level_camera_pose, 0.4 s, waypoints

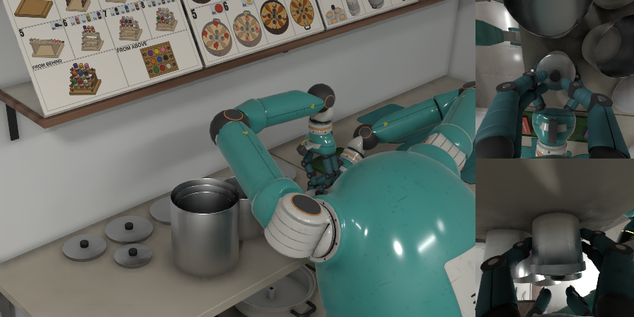R 231 1076 1746, -56 64 -52, 68 0 -73, 67, tips 0 -40 145, 12 44 146, -12 44 147. L 228 996 1740, 5 100 -5, -67 7 74, 19, tips 0 18 146, 12 -19 147, -12 -17 147. Base. Camera 1110, 1 47 88, 100 -1 0
R558769686444564448568500427067t500500500i500500500m500500500 L557749685505600495433507574019t500500500i500500500m500500500 B500500500

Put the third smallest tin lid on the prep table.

R558769686444564448568500427052t500523495i500481498m500480498 L557748685505600495433507574104t500547499i500456499m500454499
